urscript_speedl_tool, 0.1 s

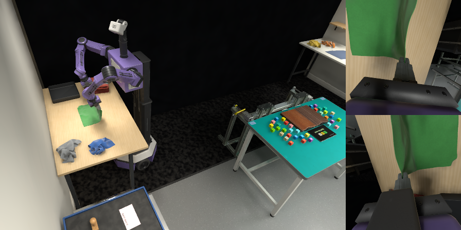R -636 1271 1739, 37 93 -4, -84 32 -43, 2. L -522 1276 1517, 20 93 30, 84 -32 43, 2. Base. Camera 2219, 5 65 76, 100 -8 0

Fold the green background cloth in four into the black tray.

speedl(in_tool([-0.002, -0.009, 0.024, 0.06, 0.00, 0.01]), a=5) # right
rq_move(255) # right
speedl(in_tool([-0.003, 0.002, 0.023, -0.08, 0.00, -0.02]), a=5) # left
rq_move(252) # left
set_base([0.000, 0.000, 0.00])
